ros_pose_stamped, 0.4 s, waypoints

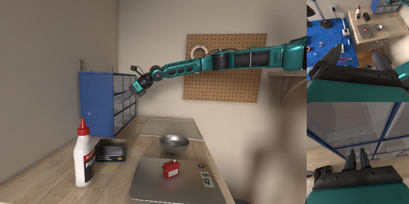R 409 -820 177, 56 -56 -61, -71 -71 0, 16. L 365 8 426, 30 -68 -67, -93 -37 -4, 94. Camera 708 -178 282, -60 -78 -17, -80 60 3
right_pose: {position: {x: 0.4086, y: -0.8204, z: 0.1766}, orientation: {x: 0.829, y: -0.342, z: 0.409, w: 0.170}}
right_gripper: {position: 0.0164}
left_pose: {position: {x: 0.3654, y: 0.0081, z: 0.4261}, orientation: {x: 0.753, y: -0.517, z: 0.348, w: 0.213}}
left_gripper: {position: 0.0940}

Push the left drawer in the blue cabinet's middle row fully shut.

right_pose: {position: {x: 0.4071, y: -0.8179, z: 0.1786}, orientation: {x: 0.827, y: -0.342, z: 0.412, w: 0.171}}
left_pose: {position: {x: 0.3662, y: 0.0071, z: 0.4258}, orientation: {x: 0.753, y: -0.517, z: 0.347, w: 0.213}}
